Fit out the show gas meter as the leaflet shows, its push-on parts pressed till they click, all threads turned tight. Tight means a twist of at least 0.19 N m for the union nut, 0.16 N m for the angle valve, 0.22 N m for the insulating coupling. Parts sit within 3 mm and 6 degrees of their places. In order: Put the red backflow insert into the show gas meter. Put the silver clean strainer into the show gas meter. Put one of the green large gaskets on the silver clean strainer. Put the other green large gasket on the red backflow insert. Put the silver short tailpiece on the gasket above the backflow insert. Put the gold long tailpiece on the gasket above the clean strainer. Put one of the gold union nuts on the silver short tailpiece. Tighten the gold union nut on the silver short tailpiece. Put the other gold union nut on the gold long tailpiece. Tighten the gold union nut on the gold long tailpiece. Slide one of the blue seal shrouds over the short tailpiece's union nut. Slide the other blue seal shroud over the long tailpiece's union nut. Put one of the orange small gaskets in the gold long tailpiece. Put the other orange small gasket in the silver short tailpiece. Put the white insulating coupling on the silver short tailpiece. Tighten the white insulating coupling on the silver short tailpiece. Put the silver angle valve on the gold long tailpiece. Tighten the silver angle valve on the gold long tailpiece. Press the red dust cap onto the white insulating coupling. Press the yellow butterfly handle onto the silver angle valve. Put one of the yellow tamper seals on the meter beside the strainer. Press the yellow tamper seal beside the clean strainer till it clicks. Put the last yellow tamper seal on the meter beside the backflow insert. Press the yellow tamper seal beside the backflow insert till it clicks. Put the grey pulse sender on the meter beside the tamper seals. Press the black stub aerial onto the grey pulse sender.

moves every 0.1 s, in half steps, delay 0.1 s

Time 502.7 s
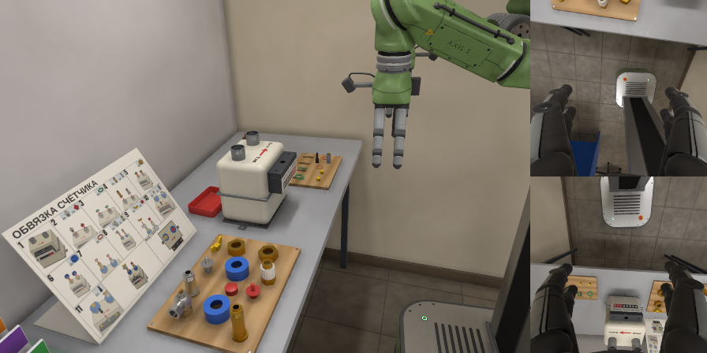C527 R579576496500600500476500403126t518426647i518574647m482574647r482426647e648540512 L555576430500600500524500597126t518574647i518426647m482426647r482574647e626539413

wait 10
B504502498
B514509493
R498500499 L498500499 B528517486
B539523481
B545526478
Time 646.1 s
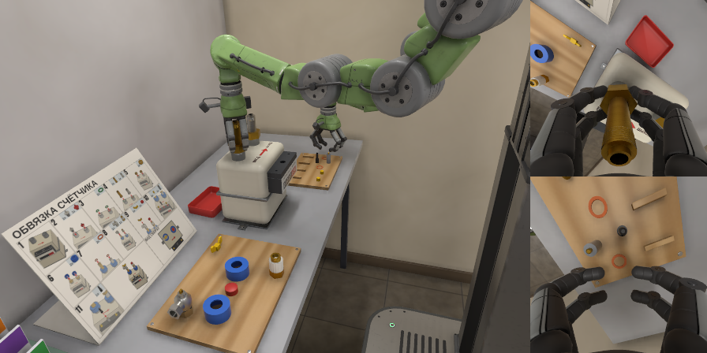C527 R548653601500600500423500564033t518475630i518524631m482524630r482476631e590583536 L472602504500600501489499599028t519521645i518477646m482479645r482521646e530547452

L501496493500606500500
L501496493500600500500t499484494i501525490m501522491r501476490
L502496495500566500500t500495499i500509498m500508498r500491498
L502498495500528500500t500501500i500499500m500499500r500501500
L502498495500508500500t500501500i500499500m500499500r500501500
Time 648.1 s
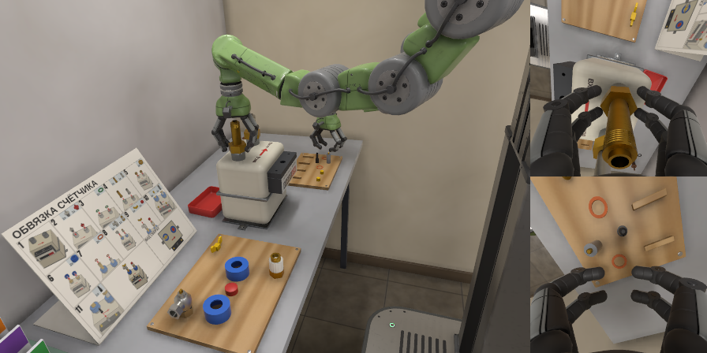C527 R548653601500600500423500564033t518475630i518524631m482524630r482476631e590583536 L472602504499600501400499503049t518533646i518468646m482468646r482532646e529553453

L501498497500392500500
L501498497500394500500
L500498496500394500500
L501498497500394500500
L501498497500394500500
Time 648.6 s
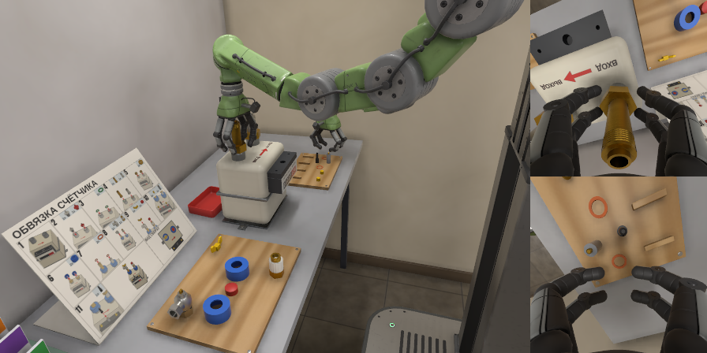C527 R548653601500600500423500564033t518475630i518524631m482524630r482476631e590583536 L472602504499600499444499417049t518533646i518468646m482468646r482532646e529555454

L503498497500392500500
L501496497500394500500
L500498496500394500500
L500498496501392502500
L503500497501394502500t500498500i500502500m500503500r500498500
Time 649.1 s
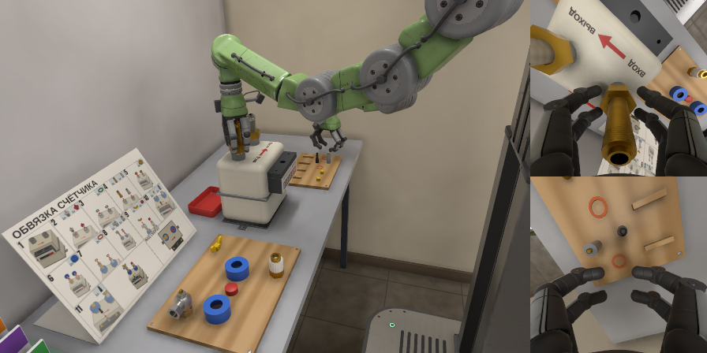C527 R548653601500600500423500564033t518475630i518524631m482524630r482476631e590583536 L472602504500600498540498409049t518533646i518468646m482468646r482532646e528556455

L503498497502394499500t500492500i500508500m500508500r500492500
L503498497502400499500t500488500i500511500m500512500r500488500
L501498497500438500500t500488500i500511500m500511500r500489500
Lt500498499i500506498m500506498r500495498
Lt500492496i500516494m500516494r500486494
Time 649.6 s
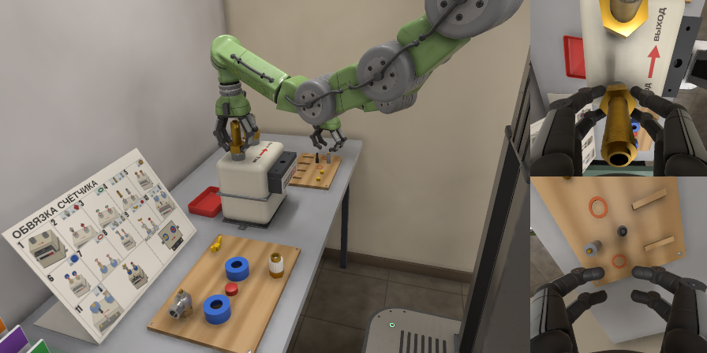C527 R548653601500600500423500564033t518475630i518524631m482524630r482476631e590583536 L472602504501600499596499472032t518523647i518475647m482477647r482523647e527557455

L502498495500500500500t500484492i500526488m500526488r500475488
Lt500482493i500528488m500527488r500473489
Lt500481492i500530486m500529486r500471487
L503494497501508502500m500528487
L503494497501544502500i500530487
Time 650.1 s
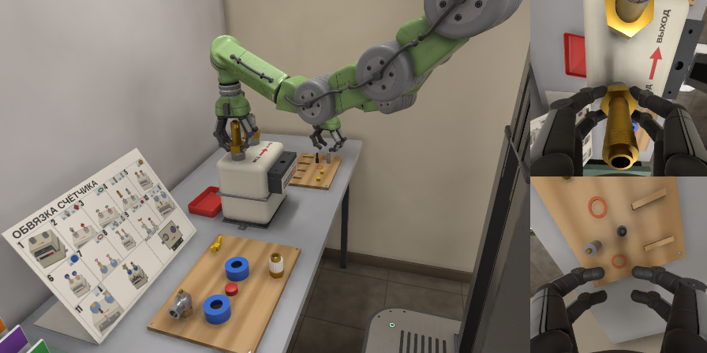C527 R548653601500600500423500564033t518475630i518524631m482524630r482476631e590583536 L471603504501600499596498473028t519522645i518477645m482479645r482522645e527557455

L503494497500584500500t499485494i500526489m500524489r500475490
L503494497500604500500t499489496i500522492m500520492r500480493
L503494497500608500500t499486495i500525490m500523490r500477491
L505496496500608500500t500484493i500529488m500527488r500473488
L505496496500606500500t500482493i500530487m500528487r500472487
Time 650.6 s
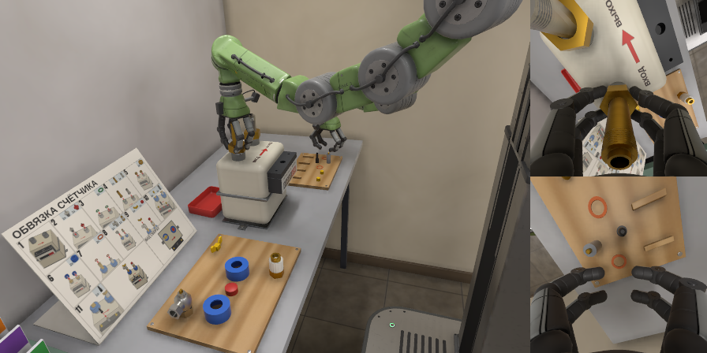C527 R548653601500600500423500564033t518475630i518524631m482524630r482476631e590583536 L471603504500600499554499416029t519522645i518477645m482479645r482522645e528557454

L504494494500606500500
L504494494500606500500
L504494494500608500500
L504494494500608500500
Re499498503 L504494494500606500500e500482500
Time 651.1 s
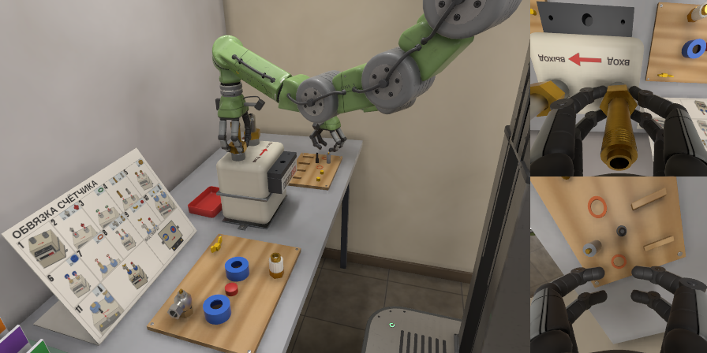C527 R548653601500600500423500564033t518475630i518524631m482524630r482476631e591583536 L471603504499600499459499409028t519521645i518477645m482479645r482521645e529556454

L504494494500606500500
L504494494500606500500
L504494494500608500500
L503494492500606500500
L503494492500606500500
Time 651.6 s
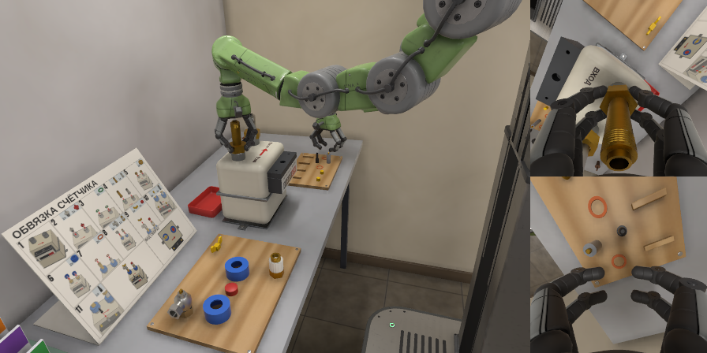C527 R548653601500600500423500564033t518475630i518524631m482524630r482476631e591583536 L471603505499600500401499485028t519521645i518477645m482479645r482522645e530553453

L503494492500606500500
L503494492500606500500
L501494493500608500500
L501494493500608500500
L501494493500606500500
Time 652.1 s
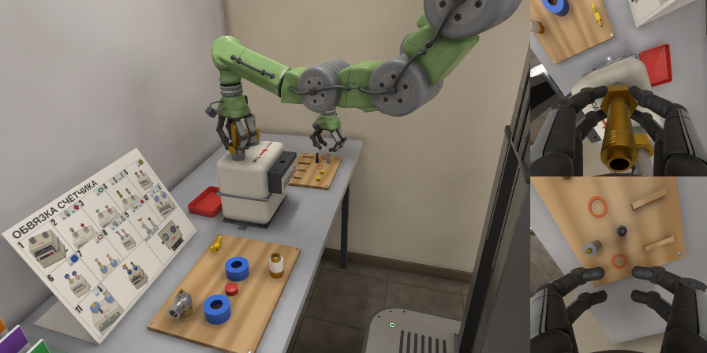C527 R548653601500600500423500564033t518475630i518524631m482524630r482476631e591583536 L472603504500600501434499576028t519522645i518478645m482480645r482522645e530550453

L501494493502606499500
L501494493502606499500
L502494495501608502500
L502494495501608502500
L502494495500600500500t499486495i501523491m501521491r501478491
